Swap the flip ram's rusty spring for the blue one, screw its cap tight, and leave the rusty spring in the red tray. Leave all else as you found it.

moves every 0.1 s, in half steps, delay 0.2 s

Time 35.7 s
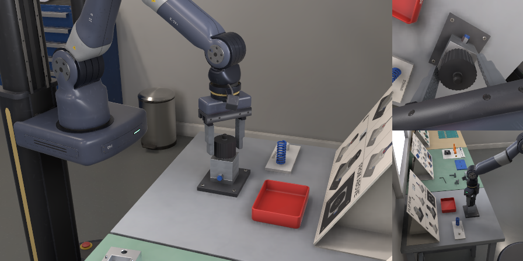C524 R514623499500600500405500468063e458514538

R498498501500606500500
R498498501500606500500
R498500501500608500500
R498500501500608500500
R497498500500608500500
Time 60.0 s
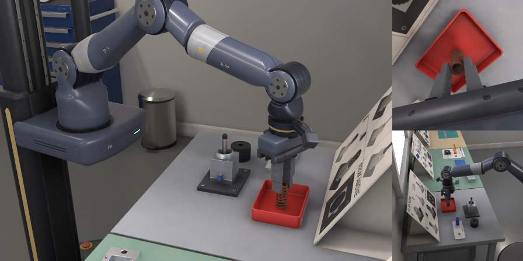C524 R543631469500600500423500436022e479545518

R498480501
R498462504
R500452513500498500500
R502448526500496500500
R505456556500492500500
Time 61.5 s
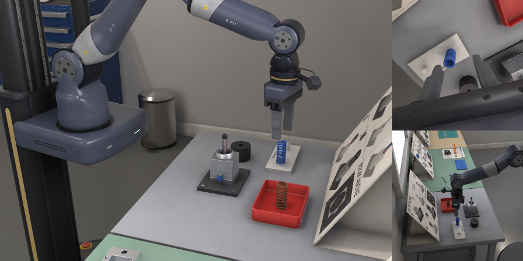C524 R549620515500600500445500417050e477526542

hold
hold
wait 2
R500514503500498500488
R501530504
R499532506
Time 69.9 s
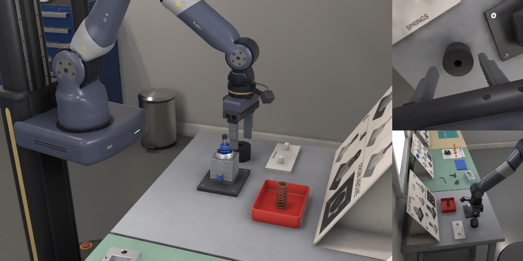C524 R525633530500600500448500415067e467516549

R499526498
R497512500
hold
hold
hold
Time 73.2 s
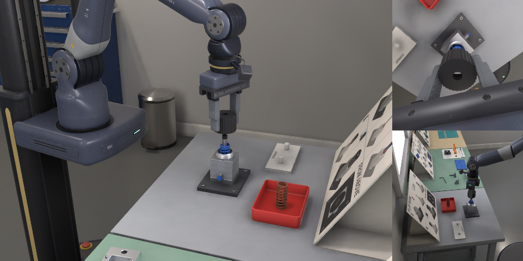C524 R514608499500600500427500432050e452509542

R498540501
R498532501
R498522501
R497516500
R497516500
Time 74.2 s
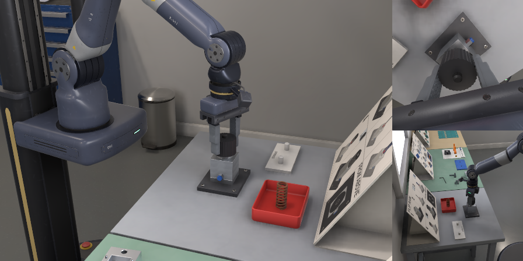C524 R514623499500600500427500432050e458514538

hold
R499502498499544498500
R499502498499588498500
R499500498500602500500
R499500498500602500500
R499500498499604498500
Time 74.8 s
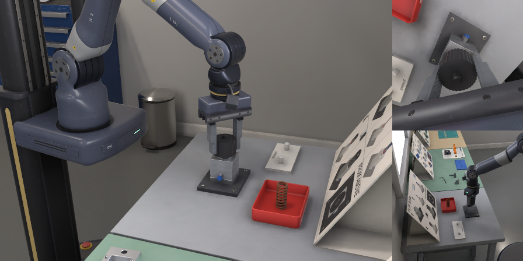C524 R514623499500600500405500467050e458514538

R499500498500604497500
R499500498500604497500
R499500498500602497500
R499500498500602497500
R499500498499602498500
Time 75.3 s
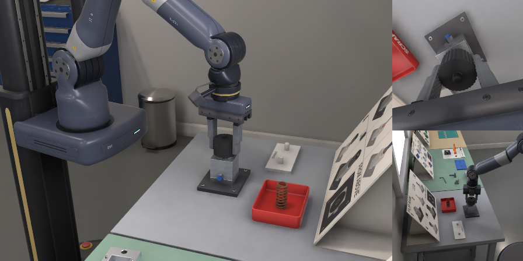C524 R514623499500600500421500561050e458514538

R499500498499602498500
R499500498499602498500
R499500498499602498500
R499500498499602498500
R499500498499604498500
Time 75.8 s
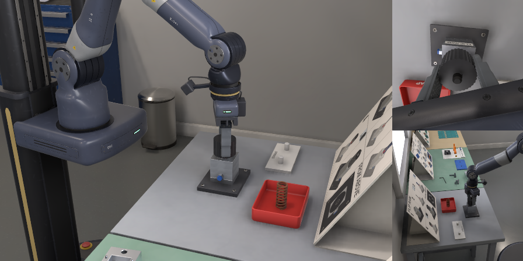C524 R514623499500600500505500600050e458514538

R499500498499602498500
R499500498499602498500
R499500498499602498500
R499500498499602498500
R499500498499602498500
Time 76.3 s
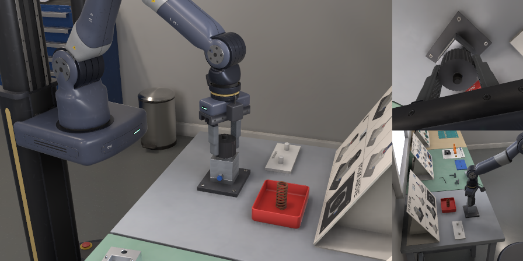C524 R514623499500600501586500551050e458514537

R499500498499602498500
R499500498499604498500
R499500498499602498500
R499500498499602498500
R499500498499602498500
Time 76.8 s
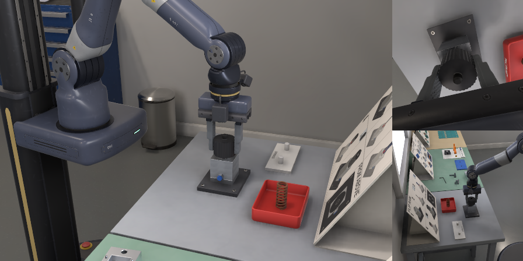C524 R514623499500600501590500457050e458514537

R499500498499602498500
R499500498499602498500
R499500498499602498500
R499500498499604498500
R499500498499598498500
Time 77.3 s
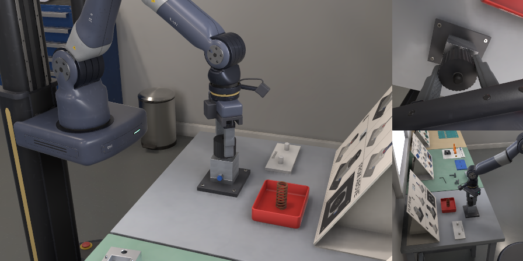C524 R514623499500600500516500401050e458514537

R499500498499560498500
hold
hold
R499500498499500498500
R499500498500498500512
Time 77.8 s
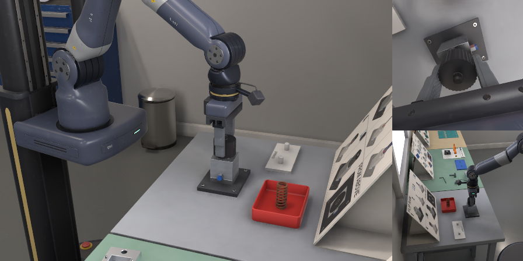C524 R514623499500600500461500408050e458514538

R499500498500490500500
R498500501499476498500
R498498501499442498500
R498498501500410500500
R498498501500398500500
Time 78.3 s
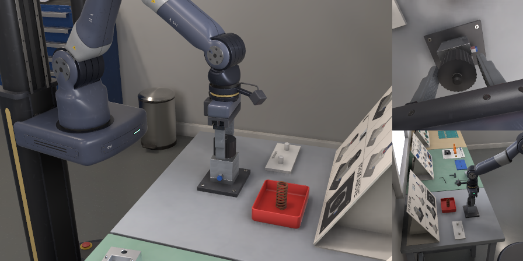C524 R514623499500600500469500405062e458514537

R498498501500394500500
R497498500500394500500
R497500500500394500500
R498500501500394500500
R498498501500394500500
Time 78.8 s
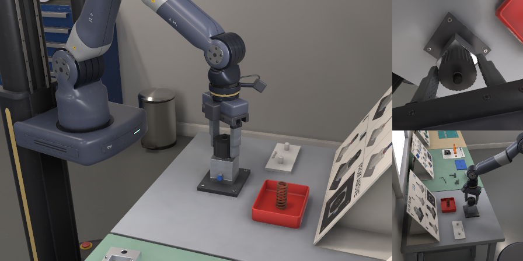C524 R514623499500600500567500425062e458514538

R500498500499394498500
R499498498499396498500
R497500500498394501500
R497500500498394501500
R498498501500394500500
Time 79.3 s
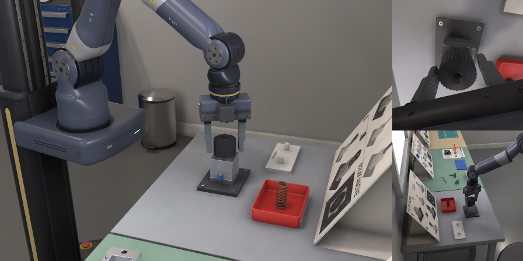C524 R514623499501600500600499507062e458513538

R498498501500394500500
R498498501498394501500
R498500501498394501500
R497500500500394500500
R499500498500394500500
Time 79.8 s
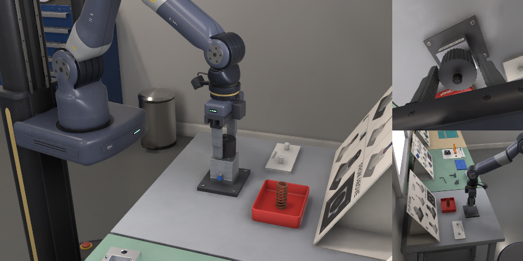C524 R514623499500600500547500588062e458513538

R499498498500394500500
R498498501498396501500
R498498501498394501500
R498498501500394500500
R497500500500394500500
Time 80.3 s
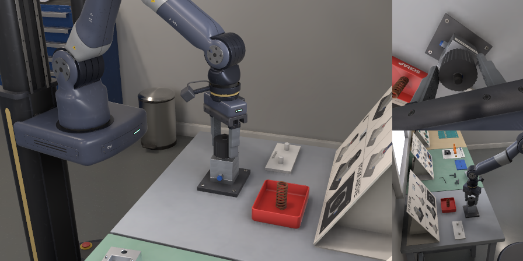C524 R514623499500600500442500581062e458514538

R497500500500402500500
R500498500500438500500
R500498500
hold
hold
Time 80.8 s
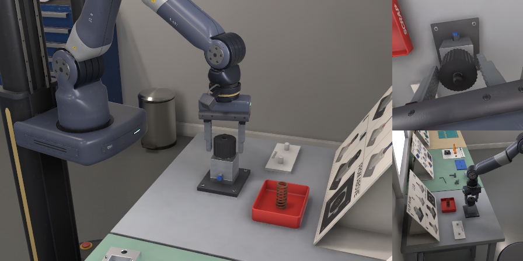C524 R514623499500600500401500517062e458514537

R497498500500500500460
R497498500500500500460
R498498501499500498460
R498500501499500498460
R498500501500500500490
R498500501500500500490
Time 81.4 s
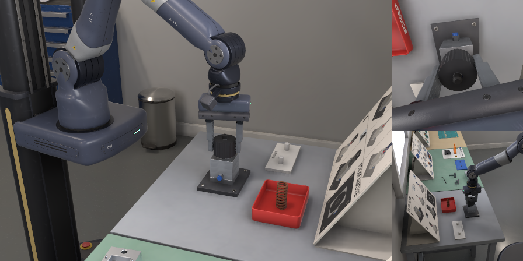C524 R514623499500600500401500517052e458514538

R498500501499526498490
R498500501500568500500
R498500501500598500500
R498500501499606498500
R498500501500608497500
R498502501500608497500
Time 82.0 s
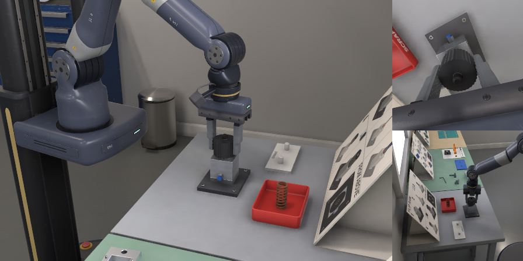C524 R514623499500600500418500557052e458514538

R500502500499608498500
R500502500499608498500
R500502500500610497500
R500502500499610498500
R500502500499608498500
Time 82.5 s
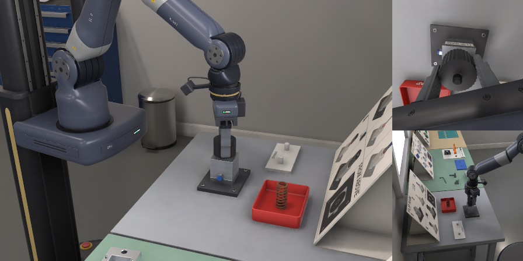C524 R514623499500600500506500600052e458514538

R499502498499608498500
R499502498499610498500
R499502498499608498500
R499502498499608498500
R499502498499608498500
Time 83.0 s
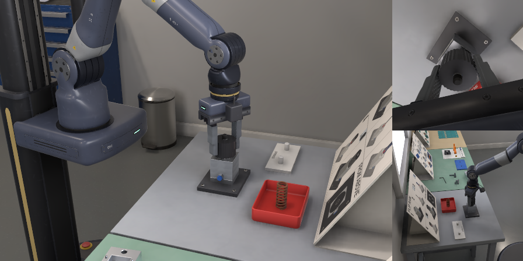C524 R514623499500600500584500554052e458514538

R499502498499608498500
R499502498499606498500
R499502498499608498500
R497502500499610498500
R497502500499610498500
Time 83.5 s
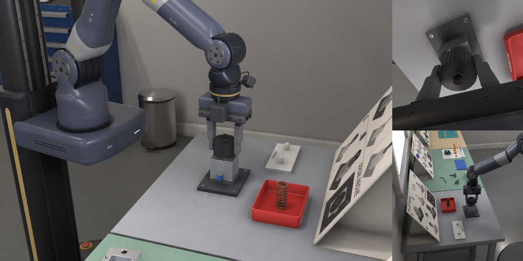C524 R514623499500600500585501447052e458514538

R497502500499608498500
R497502500499608498500
R497502500499608498500
R497502500499584498500
R497502500499540498500
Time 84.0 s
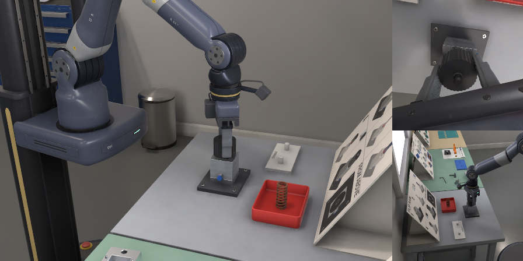C524 R514623499500600501498501400052e458514537

hold
hold
R498498501500500500500
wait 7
R498498501500498500511
R497500500499490498500
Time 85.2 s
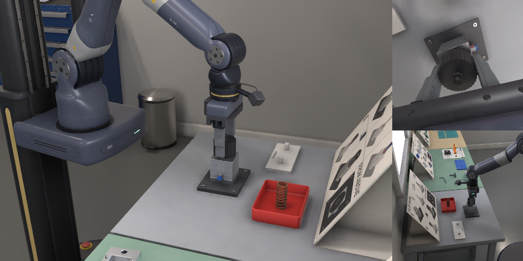C524 R514623499500600501460500408052e458514537

R497500500499476498500
R497500500500442500500
R497500500498410501500
R497498500498396501500
R498498501500394500500
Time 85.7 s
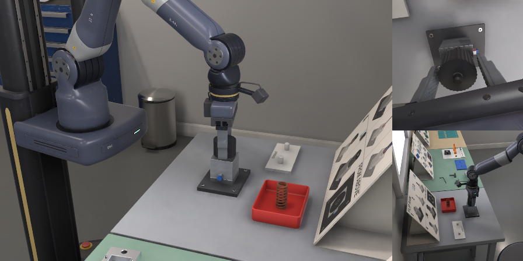C524 R514623499500600500492500400063e458514537

R498498501500394500500
R498498501500394500500
R500498500500394500500
R499500498500394500500
R497500500500394500500
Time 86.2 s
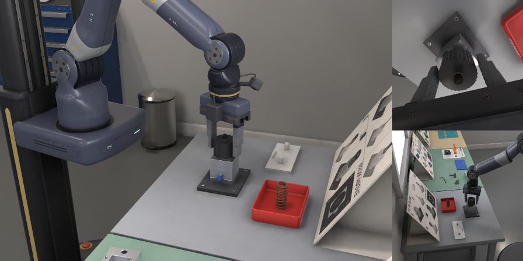C524 R514623499500600500580500440063e458514538

R497500500500394500500
R498498501500394500500
R498498501498394501500
R498498501498396501500
R498500501500394500500
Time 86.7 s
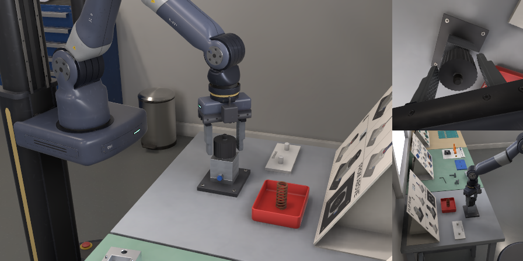C524 R514623499500600500596500527063e458514537

R499500498500394500500
R497498500500392500500
R498498501500394500500
R498498501498394501500
R499500498498394501500
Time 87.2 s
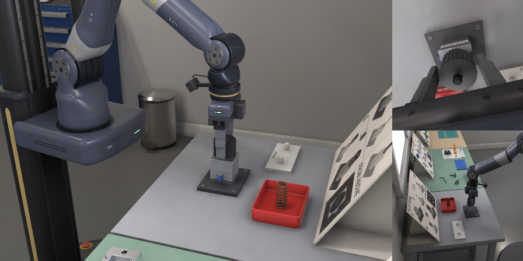C524 R514623499500600500528500596063e458514538

R497500500500394500500
R497500500500394500500
R498498501500394500500
R500498500500394500500
R500498500500402500500
